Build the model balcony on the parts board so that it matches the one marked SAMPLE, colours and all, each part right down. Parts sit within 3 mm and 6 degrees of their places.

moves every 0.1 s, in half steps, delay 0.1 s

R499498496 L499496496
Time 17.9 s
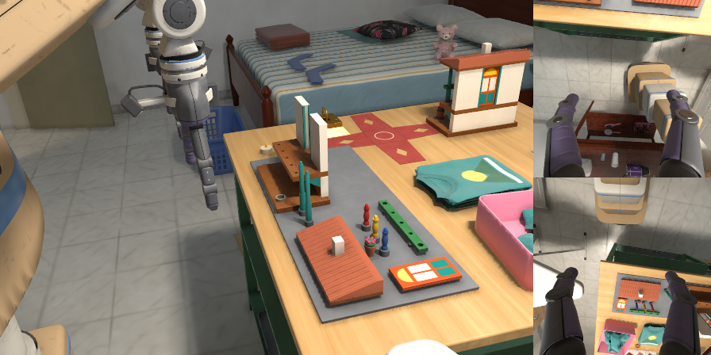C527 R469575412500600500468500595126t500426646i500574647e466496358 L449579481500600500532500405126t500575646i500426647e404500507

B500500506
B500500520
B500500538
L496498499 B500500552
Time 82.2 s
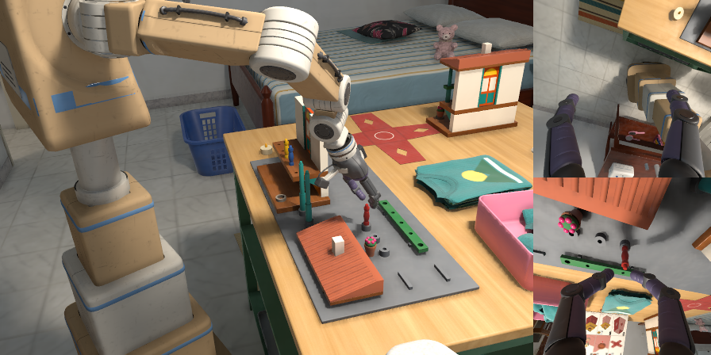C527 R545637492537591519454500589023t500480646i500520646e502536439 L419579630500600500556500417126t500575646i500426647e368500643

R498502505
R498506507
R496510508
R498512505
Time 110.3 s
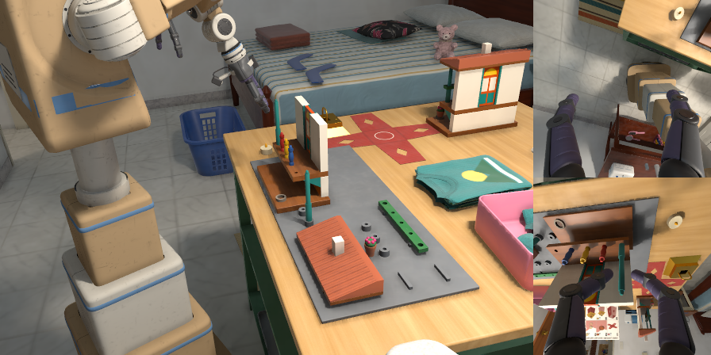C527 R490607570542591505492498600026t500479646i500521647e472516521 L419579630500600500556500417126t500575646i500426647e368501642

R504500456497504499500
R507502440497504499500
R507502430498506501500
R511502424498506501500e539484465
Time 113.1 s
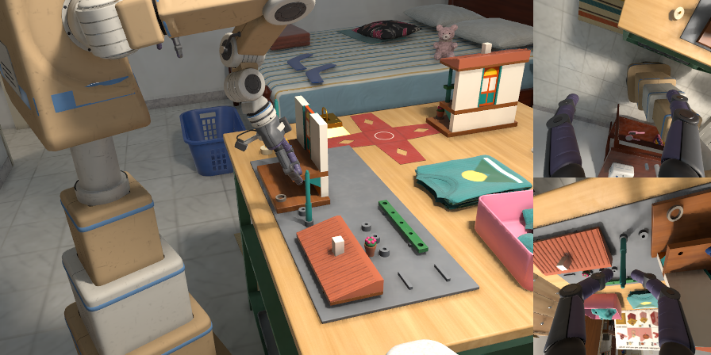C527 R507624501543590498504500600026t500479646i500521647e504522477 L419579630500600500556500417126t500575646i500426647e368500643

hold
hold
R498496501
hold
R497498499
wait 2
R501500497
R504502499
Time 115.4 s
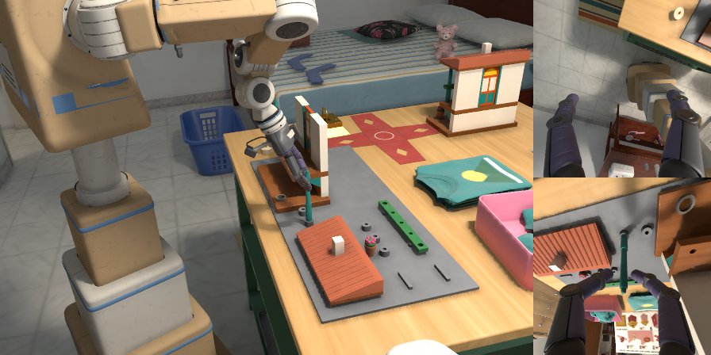C527 R512628501542591498504500600026t500479646i500521647e505528471 L419579630500600500556500417126t500575646i500426647e368501642

hold
hold
Rt500505500i500494500
hold
Rt500505500i500494500
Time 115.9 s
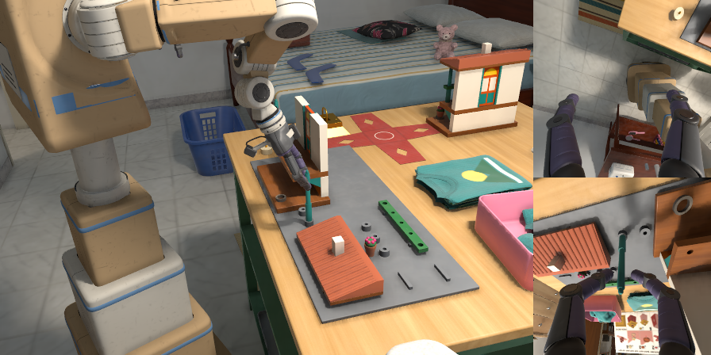C527 R512628502542591498504500600021t500481646i500519647e505528472 L419579630500600500556500417126t500575646i500426647e368501642

Rt500505500i500494500
Rt500505500i500494500
Rt500505500i500494500
Rt500505500i500494500
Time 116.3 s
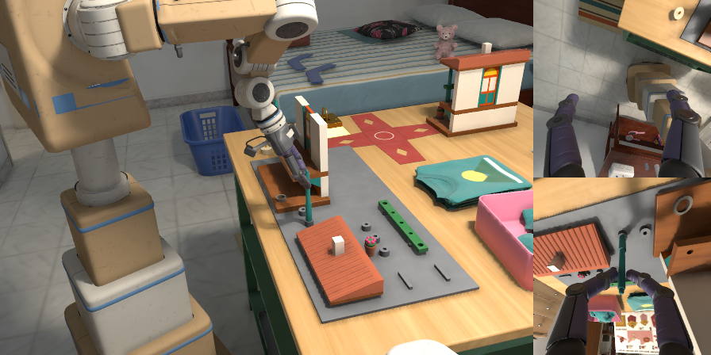C527 R512628502542591498504500600009t500487646i500512647e505528472 L419579630500600500556500417126t500575646i500426647e368501642

Rt500506498i500491496
Rt500511494i500482490
Rt500516491i500475485
Ri500476487
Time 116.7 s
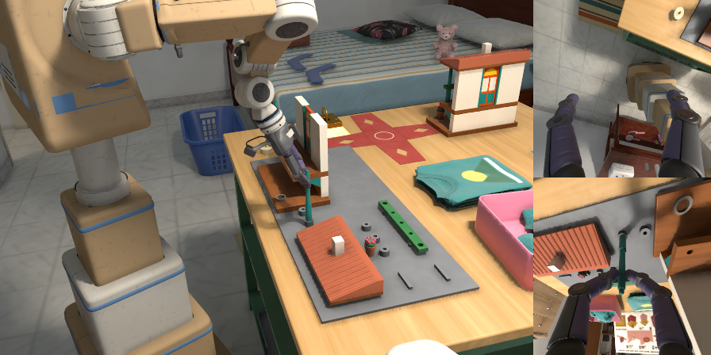C527 R512628502542591498504500600005t500489646i500510646e505528472 L419579630500600500556500417126t500575646i500426647e368501642

Rt500516492
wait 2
R497488499
R499480498
R499468498
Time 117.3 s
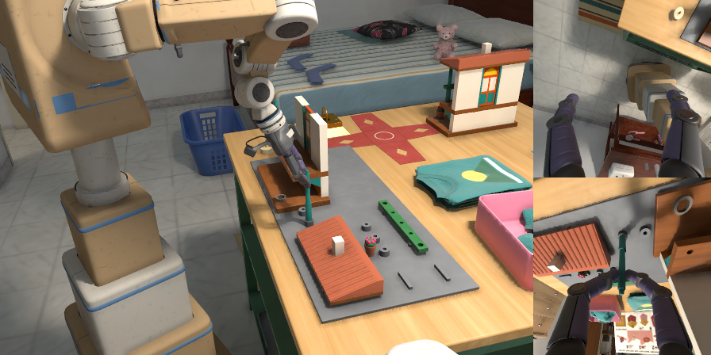C527 R512627502542591498504500600004t500489646i500510646e505527471 L419579630500600500556500417126t500575646i500426647e368501642

R499458498
R498444501
R499434504
R496432514501500502500e492446503
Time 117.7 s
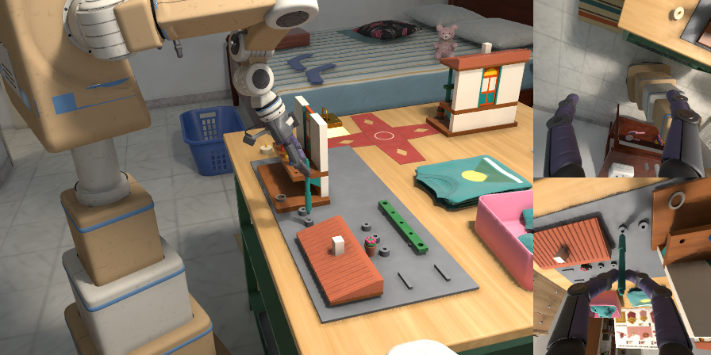C527 R512618502542591498504500600004t500489646i500510646e505519469 L419579630500600500556500417126t500575646i500426647e368501642

R494434525e485436518
R492440539
R489448548
R486454558e474454554
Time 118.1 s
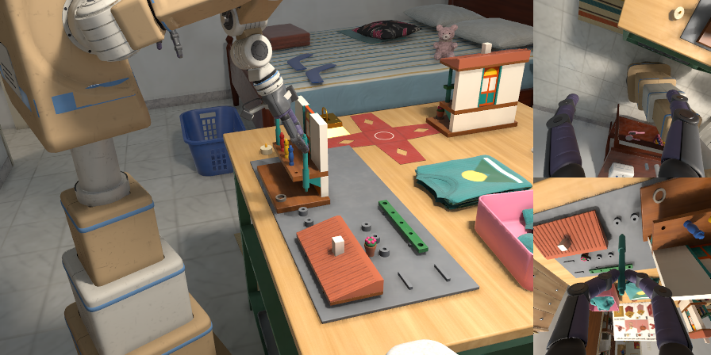C527 R511605508542591499504499600004t500489646i500510646e501508474 L419579630500600500556500417126t500575646i500426647e368501642

R485466560e471458561
R486478562
R485492558
R487512543
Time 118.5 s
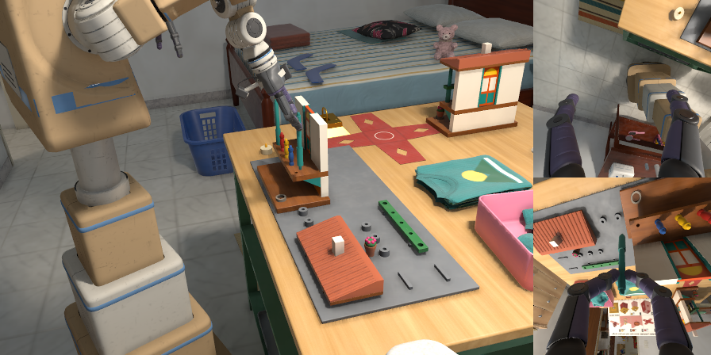C527 R508599521542591498504500600004t500489646i500510646e496503487 L419579630500600500556500417126t500575646i500426647e368500643

R492526524
R495528510
R496520501
R497510499
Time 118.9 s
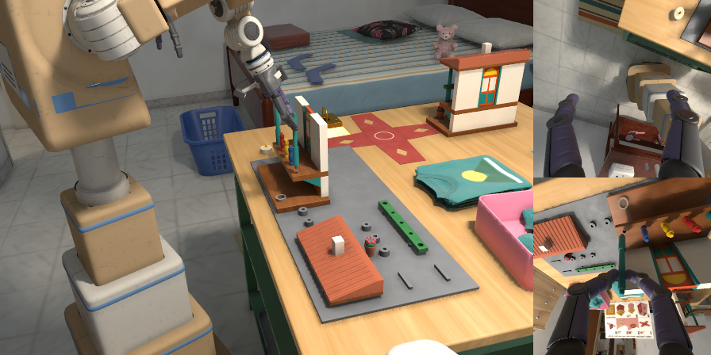C527 R507605527542591498504500600004t500489646i500510646e495507491 L419579630500600500556500417126t500575646i500426647e368500643

hold
R499498496
hold
hold
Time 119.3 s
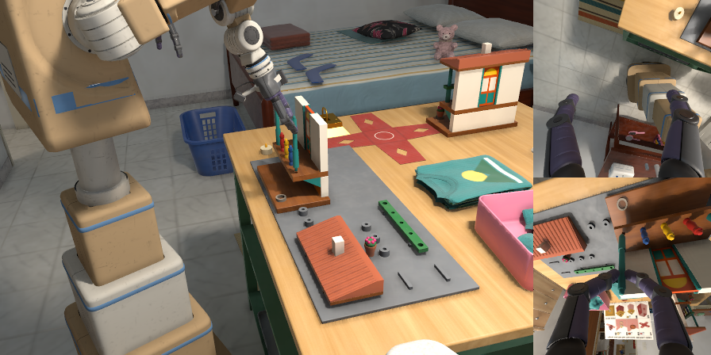C527 R507605527542591498504500600004t500489646i500510646e496507492 L419579630500600500556500417126t500575646i500426647e368500643

hold
hold
hold
R501498496
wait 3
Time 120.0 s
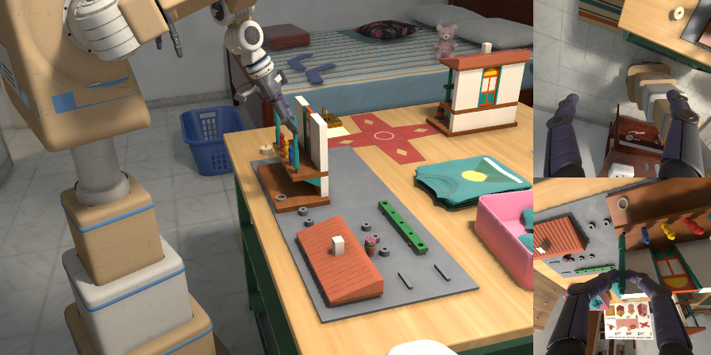C527 R507605526542591498504500600004t500489646i500510646e496507491 L419579630500600500556500417126t500575646i500426647e368500643

R497498499
R496498501502500499500
R494500502
R494500502501500497500
hold
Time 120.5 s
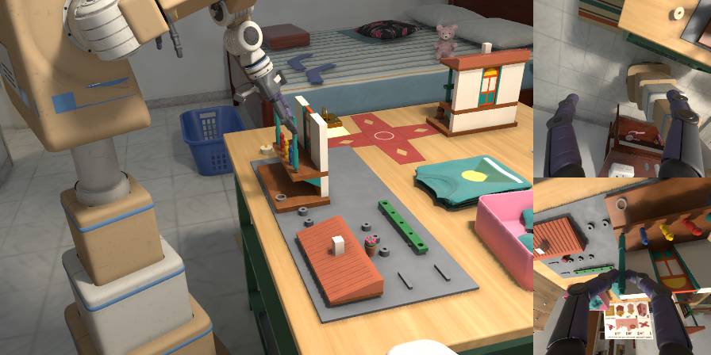C527 R506606527542591499504499600004t500489646i500510646e495508492 L419579630500600500556500417126t500575646i500426647e368500643

R497500499
hold
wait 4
R501500497
R501502497
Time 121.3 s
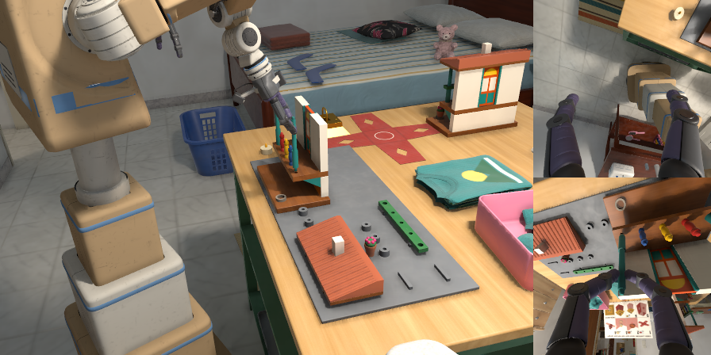C527 R506606528543590499504499600004t500489646i500510646e495508493 L419579630500600500556500417126t500575646i500426647e368500643

R499504496
R497504499
R497504499
R499504498502500499500
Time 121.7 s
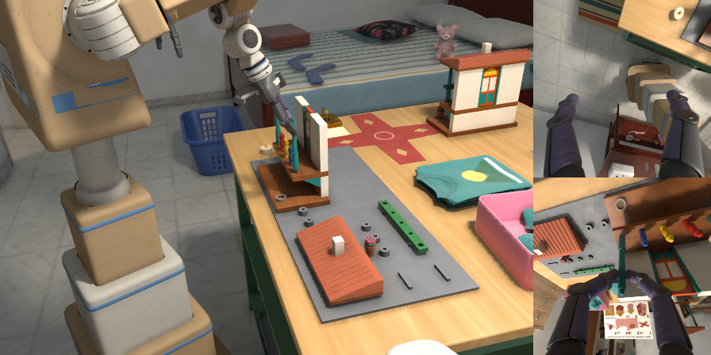C527 R506607528543590499504499600004t500489646i500510646e495509493 L419579630500600500556500417126t500575646i500426647e368500643

R499504498
R499504496
R499504496
R499504496
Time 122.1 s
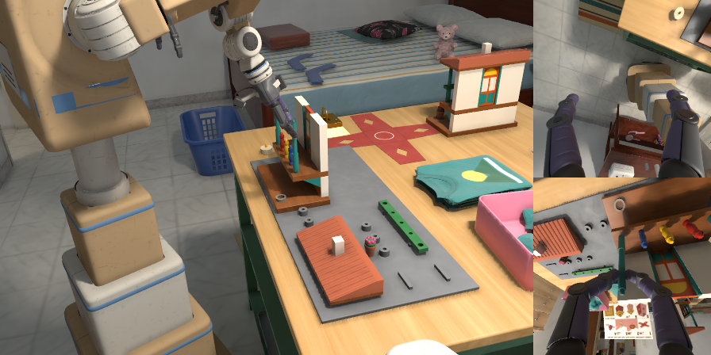C527 R507609528543590500504498600004t500489645i500510646e496510493 L419579630500600500556500417126t500575646i500426647e368500643

R499504498
R499504498
R499502496e498498505
hold
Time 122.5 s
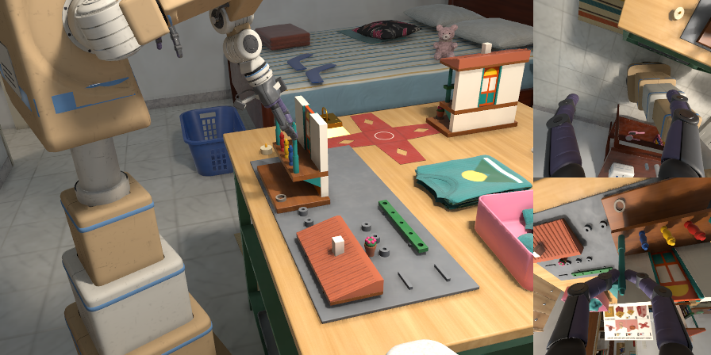C527 R507610528543590500504498600004t500489645i500510646e495511494 L419579630500600500556500417126t500575646i500426647e368500643

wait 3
Rt500508497i500488495
Rt500501500i500499500
Rt500498500i500502500
Rt500496500i500504500
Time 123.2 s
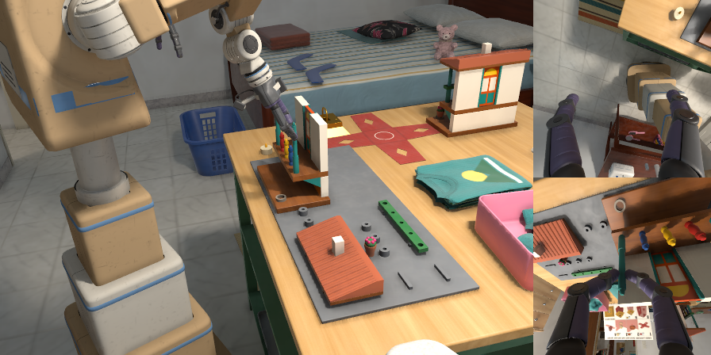C527 R506610528543590500504498600008t500488646i500512647e495510494 L419579630500600500556500417126t500575646i500426647e368500643

Rt500490500i500510500
Rt500490500i500510500
Rt500495500i500506500
hold
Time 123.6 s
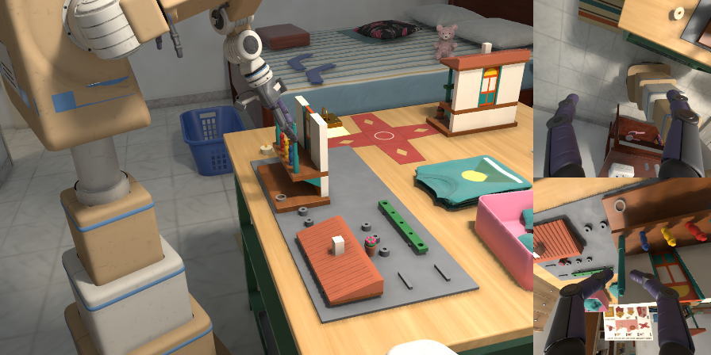C527 R507610528543590500504498600027t500478646i500521647e495510494 L419579630500600500556500417126t500575646i500426647e368500643

hold
hold
R493496498
R484492497
R471486497
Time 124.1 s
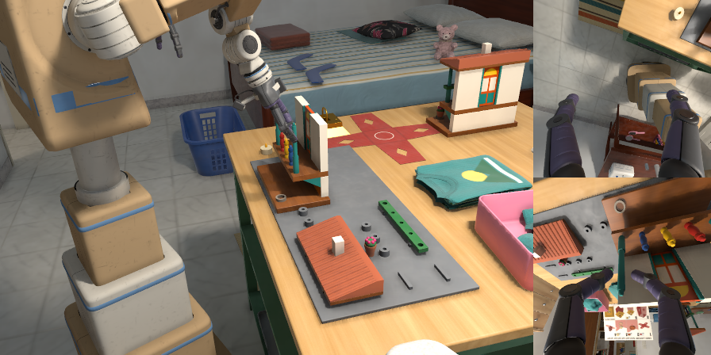C527 R505610528543590500504498600026t500478646i500521647e495510495 L419579630500600500556500417126t500575646i500426647e368500643

R461482497
R461482497
R467484497e483484519
R478490497
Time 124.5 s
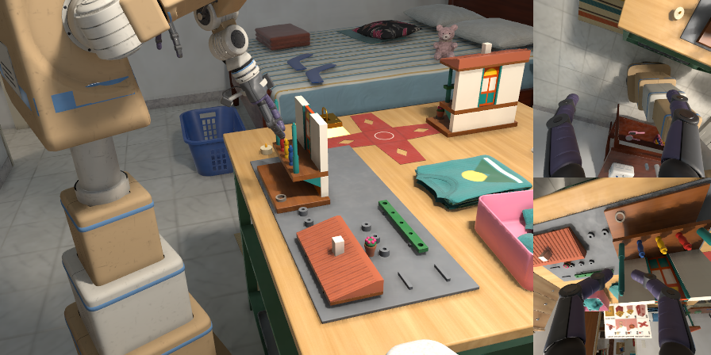C527 R498606528543590500504498600026t500478646i500521647e492507498 L419579630500600500556500417126t500575646i500426647e368500643

hold
hold
R501498496
hold
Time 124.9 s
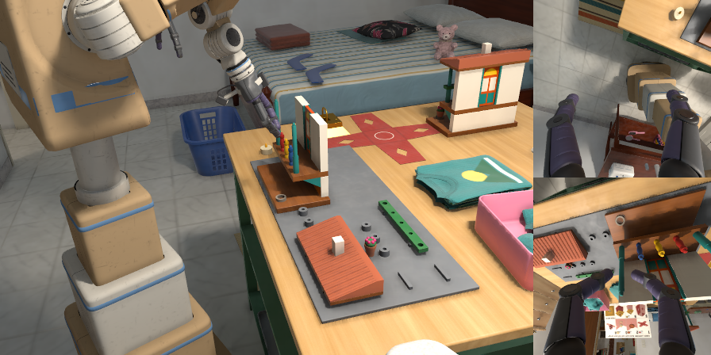C527 R497606528543590500504498600026t500478646i500521647e491506499 L419579630500600500556500417126t500575646i500426647e368500643

R499498492t500493500i500507500
R501498485501498502500
R503500473499496504500
R507502459498496505500
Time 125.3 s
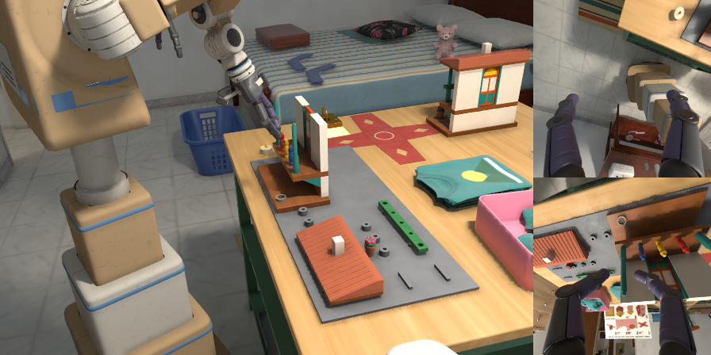C527 R497607524541591500502499600039t500472646i500527647e493506496 L419579630500600500556500417126t500575646i500426647e368500643

R515504446498494507500
R519506434499492509500e532498427
R523508426499490509500
R525510426499490509500
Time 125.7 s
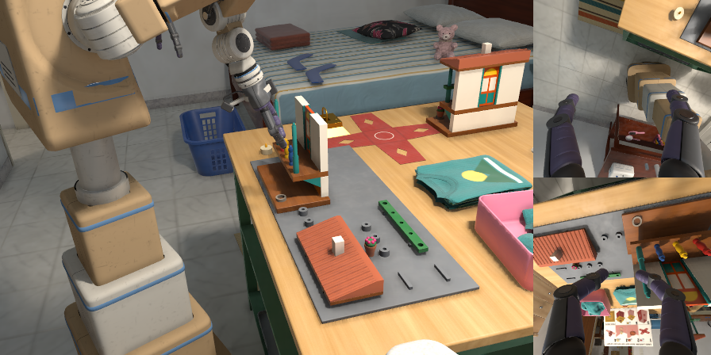C527 R501608513537593501498500600040t500472646i500528647e499506482 L419579630500600500556500417126t500575646i500426647e368500643

R532512423499490509500e533530378
R541514424499492509500e525542368
R549516428499494509500e513548370
R553518435498494507500e501546383
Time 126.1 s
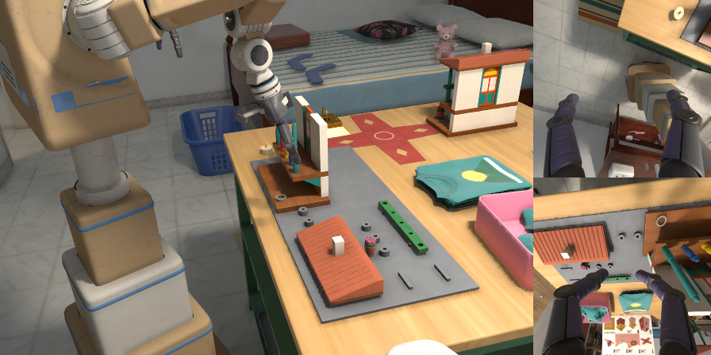C527 R509611498530595503492500600040t500472646i500528647e504513456 L419579630500600500556500417126t500575646i500426647e368500643

R553520441498494505500e493548401
R556522442498494505500
R557524446500492506500
R558526448500492506500e484534444
